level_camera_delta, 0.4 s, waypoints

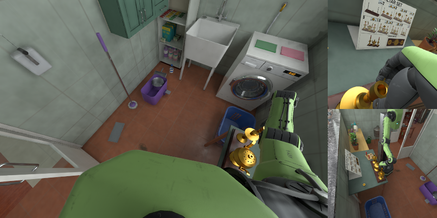R 609 634 204, -1 100 3, 20 3 -98, 27, tips 13 24 124, 24 67 125, 6 65 125, -10 42 57. Base. Camera 932, 0 88 48, 100 0 0

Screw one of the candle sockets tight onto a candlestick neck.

R502500500501472498514t502495500i500508500m501511500r500499505 B500500500
